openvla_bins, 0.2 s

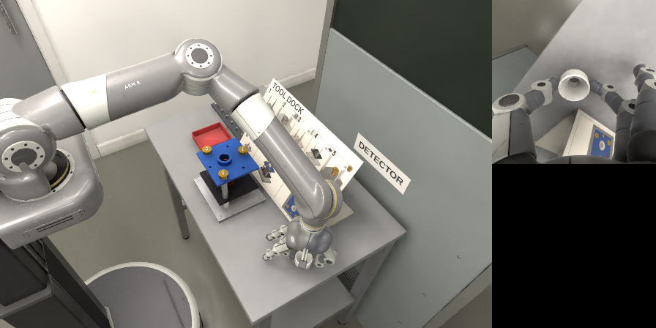R 160 259 1017, 1 66 75, -94 -26 24, 45, tips 0 -35 175, 30 98 175, 0 33 178, -30 108 170. Base. Camera 1792, -1 -66 -75

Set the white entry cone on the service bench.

128 124 123 128 128 128 85 128 125 128 128 128 128 128 131 128 128 128 128 128 128 128
